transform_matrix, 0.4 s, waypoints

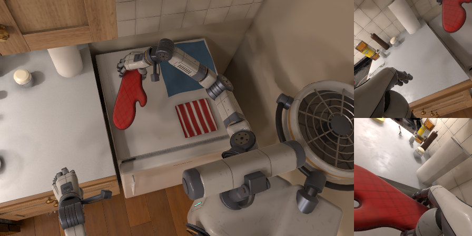R 544 -285 163, 0 0 -100, 93 38 0, 73, tips 15 13 126, 23 101 126, 4 100 125, -14 100 121, -28 104 103. L 472 191 181, 0 0 -100, -82 57 0, 96, tips 15 12 123, 21 -106 124, 4 -106 125, -13 -107 122, -28 -104 102. Camera 228 232 1252, 7 -38 -92, -86 -48 14
right matrix: -0.376 0.926 -0.003 0.544 0.926 0.376 0.000 -0.285 0.001 -0.003 -1.000 0.163; gripper: 0.073; thumb: 0.015 0.013 0.126; index: 0.023 0.101 0.126; middle: 0.004 0.100 0.125; ring: -0.014 0.100 0.121; little: -0.028 0.104 0.103
left matrix: -0.572 -0.820 -0.003 0.472 -0.820 0.572 0.003 0.191 -0.001 0.004 -1.000 0.181; gripper: 0.096; thumb: 0.015 0.012 0.123; index: 0.021 -0.106 0.124; middle: 0.004 -0.106 0.125; ring: -0.013 -0.107 0.122; little: -0.028 -0.104 0.102

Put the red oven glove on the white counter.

right matrix: -0.338 0.941 -0.009 0.550 0.941 0.338 0.005 -0.259 0.008 -0.007 -1.000 0.163; gripper: 0.055; thumb: 0.016 0.032 0.123; index: 0.022 0.089 0.127; middle: 0.005 0.089 0.125; ring: -0.014 0.096 0.122; little: -0.028 0.105 0.103
